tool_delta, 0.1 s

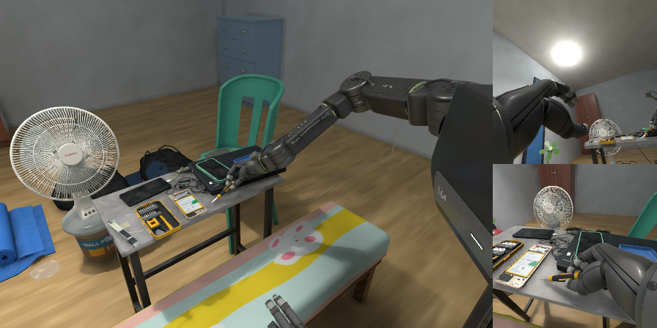R -51 555 820, -54 78 -32, -51 0 86, 8, tips 12 29 104, 20 49 104, 5 50 105, -9 36 48, -19 35 43. L 58 492 329, -44 20 88, 43 90 1, 40, tips 13 -13 104, 20 -66 105, 5 -66 105, -9 -34 56, -18 -33 50. Camera 602, 0 50 87, 100 0 0

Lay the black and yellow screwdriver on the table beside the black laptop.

R491499504500487500492t501503499i500499500m500498499r500499502l501499501 L500500500500500500499t500500500i500500500m500500500r500500499l500500500
